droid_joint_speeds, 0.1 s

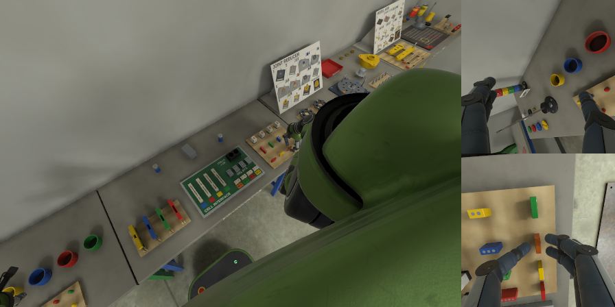R joints 62 22 63 34 -70 110, 381 -670 45, -6 0 -100, -100 -1 6, 22, tips 0 -20 145, 12 19 147, -12 19 147. L joints 36 1 120 0 -109 0, 473 510 248, 63 47 -62, -50 -37 -78, 126, tips 0 75 145, 12 -74 147, -12 -74 147. Torso joints 775. Base. Head -37 57. Camera 89 -44 927, 43 -33 -84, -60 -80 0

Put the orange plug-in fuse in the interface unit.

[0.01, 0.02, -0.07, 0.01, 0.04, -0.03, 0.82, 0.000, 0.000, 0.000, 0.000, 0.000, 0.000, 0.000, 0.000, 0.000, 0.00, 0.00, 0.00, 0.00, 0.00, 0.00, 0.00, 0.000, 0.000, 0.000, 0.000, 0.000, 0.000, 0.000, 0.000, 0.000, 0.000, 0.000, 0.000, 0.00, 0.00, 0.00]
